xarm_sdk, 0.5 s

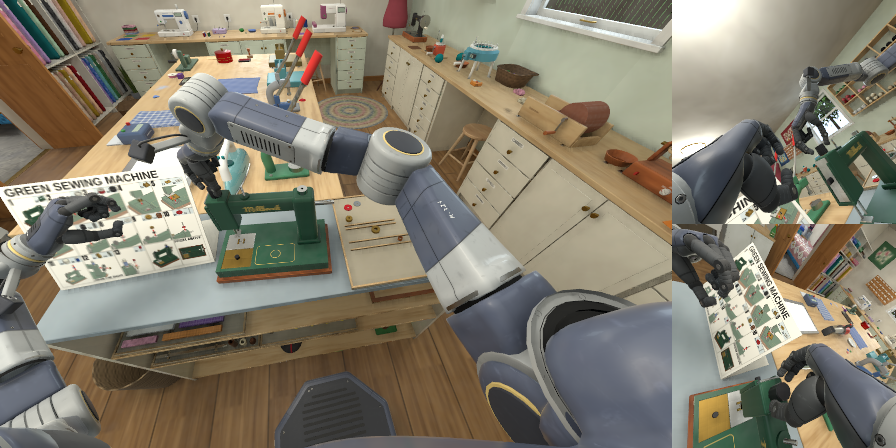R 572 200 274, 0 0 -100, 74 67 0, 35, tips 15 21 125, 23 71 125, 6 72 125, -10 40 66, -21 39 59. L 515 365 273, 46 -79 -41, -23 34 -91, 12, tips 17 -28 106, 17 -66 108, 6 -43 74, -10 -40 66, -21 -39 59. Base. Head -11 50. Camera 110 -13 626, 63 -13 -77, -20 -98 0
right.set_servo_cartesian([571.7, 200.2, 273.8, -179.8, 0.0, 131.9])
right.set_gripper_position(310)
right.move_thumb(15.0, 21.3, 124.6)
right.move_index(23.2, 71.1, 124.9)
right.move_middle(6.0, 71.6, 125.4)
right.move_ring(-10.2, 40.4, 65.9)
right.move_little(-21.3, 39.3, 59.3)
left.set_servo_cartesian([515.1, 364.5, 273.0, -114.1, -1.2, -149.1])
left.set_gripper_position(105)
left.move_thumb(17.4, -27.8, 106.1)
left.move_index(17.5, -65.9, 107.8)
left.move_middle(6.4, -43.4, 73.8)
left.move_ring(-9.8, -40.4, 66.2)
left.move_little(-21.4, -39.3, 59.2)
base.move(0.0, 0.0, 0.0)
head.move(-11.4, 49.8)

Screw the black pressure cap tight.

right.set_servo_cartesian([570.4, 200.4, 272.3, -179.9, -0.1, 152.7])
right.set_gripper_position(309)
right.move_thumb(14.5, 20.9, 124.7)
right.move_index(23.2, 71.2, 124.8)
right.move_ring(-10.3, 40.4, 66.0)
right.move_little(-21.0, 39.4, 59.3)
left.set_servo_cartesian([515.2, 364.1, 272.6, -114.1, -1.2, -149.1])
left.move_thumb(17.0, -27.7, 106.0)
left.move_index(17.5, -65.8, 107.8)
left.move_middle(6.3, -43.9, 73.1)
left.move_ring(-9.8, -40.4, 66.3)
left.move_little(-21.2, -39.3, 58.6)
base.move(0.1, 0.1, 0.0)
